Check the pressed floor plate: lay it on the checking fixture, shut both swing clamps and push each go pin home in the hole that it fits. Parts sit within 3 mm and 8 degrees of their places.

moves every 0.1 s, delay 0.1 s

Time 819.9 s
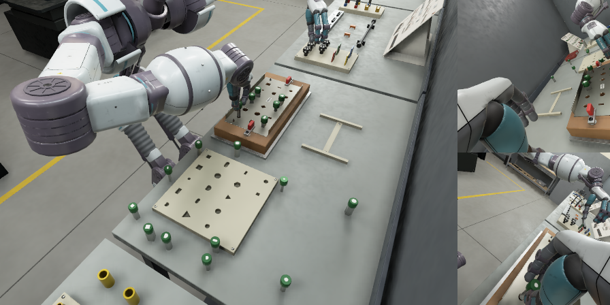C546 R507655459500600505535496594014t522540653i534572655m508576654e423584352 L588637547507591459485541590050t521477654i530407654m506407654e501618666

R500504501
R500504501
hold
hold
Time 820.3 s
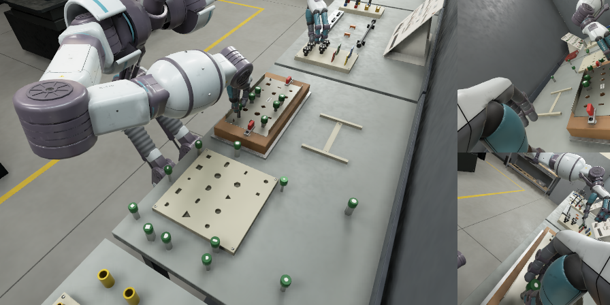C546 R507657459500600505535496594014t522540653i534572655m508576654e423586352 L588637547507591459485541590050t521477654i530407654m506407654e501618665

hold
R500503500
R500507500
R501510500
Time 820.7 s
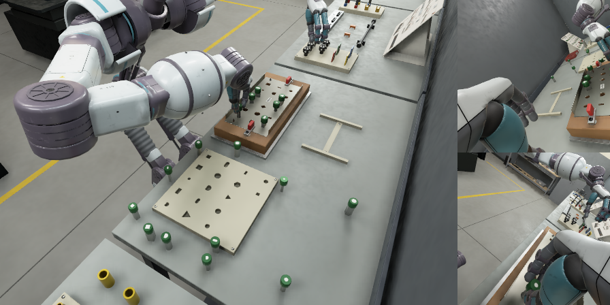C546 R507658459500600505535495594014t522540653i534572655m508576654e423586352 L588637547507591459485541590050t521477654i530407654m506407654e502618665

R501509500
R500506500
R500504500t501508498i499495498m500496498
Rt500503499i500498499m500499499
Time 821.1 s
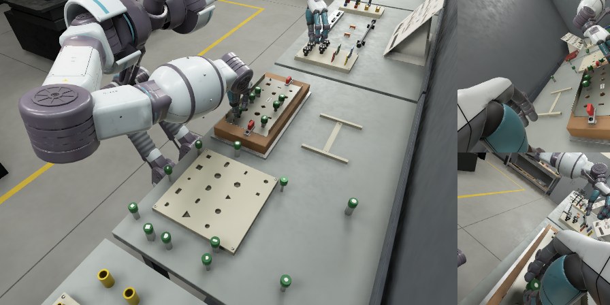C546 R508661459500600505535495594014t522540653i534572655m508576654e424588351 L588637547507591460485541590050t521477654i530407654m506407654e502618665

R500501499t500499500i500501500m500501500
hold
Rt500499500i500501500m500501500
Rt500499500i500501500m500501500
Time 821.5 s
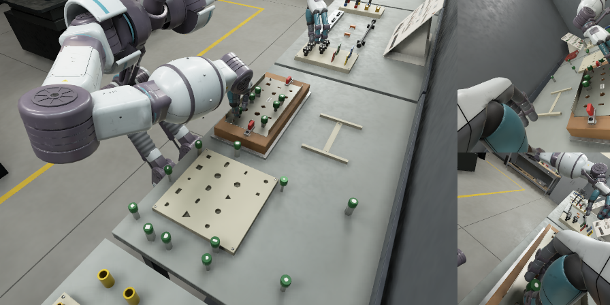C546 R508661459500600505535495594017t522538653i534574655m508577654e424589351 L588637547507591459485541590050t521477654i530407654m506407654e501618665

Rt500497500i500503500m500503500
Rt500493500i500509500m500508500
Rt500492500i499512499m500509500
Rt500495500i499509499m500506500
Ri499504500m500502500
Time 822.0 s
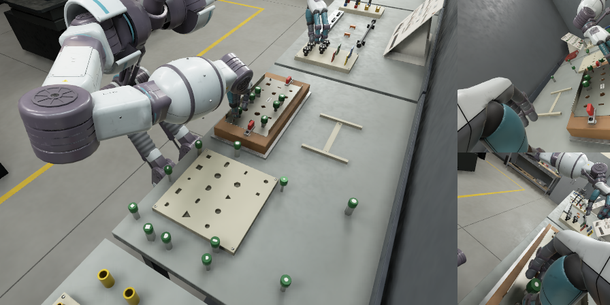C546 R508662459500600505535495594030t521532653i534581655m509584654e424589351 L588637547507591459485541590050t521477654i530407654m506407654e501618665

hold
hold
hold
R500493500
R499484499e497490500
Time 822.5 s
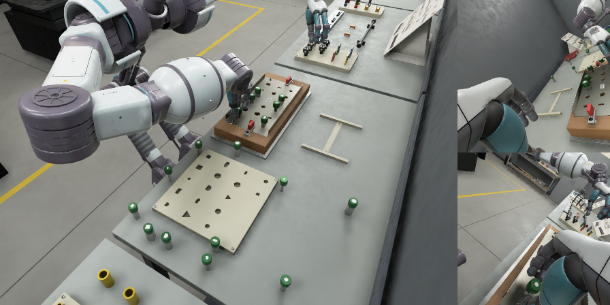C546 R508661459500600505535495594035t521530653i533586655m509586654e424589351 L588637547507591459485541590050t521477654i530407654m506407654e501618665

R494473495500498500500e491486500 Le500499500
R488468489499495500500
R475478473499490500500
R464492458499486501500e452510493 Le500501500
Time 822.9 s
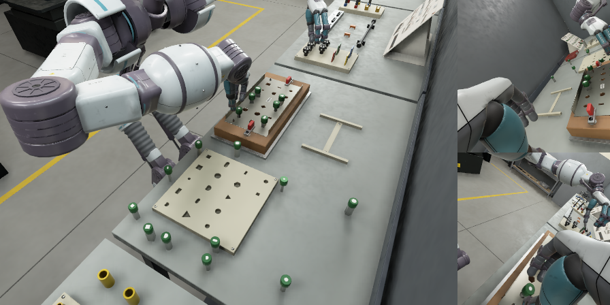C546 R504650455501600504530496595035t521530653i533586655m509586654e419584351 L589637547507591459485541590050t521477654i530407654m506407654e501618665

R458501453498484501500e448512494
R458503454498483501500e451512498
R460509456498484501500e453511499
R464516459498486501500e460512502
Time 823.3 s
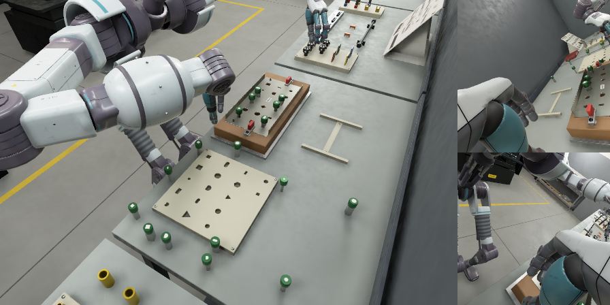C546 R486650435501600502506498600035t521530653i533586655m509586654e397589349 L588637547507591459486541590050t521477654i530407654m506407654e501618665

R473522468498489501500e473511502
R483526478498493501500
R492522489
R498514497499498501500
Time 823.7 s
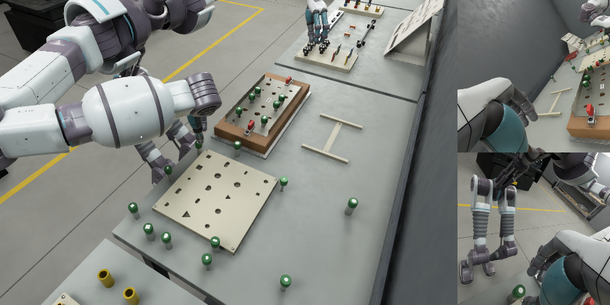C546 R476659423501600501493499600035t521530653i533586655m509586654e382595349 L588637547507591459485541590050t521477654i530407654m506407654e501618665

R500507500499499501500
R500503500
hold
hold
R498503501
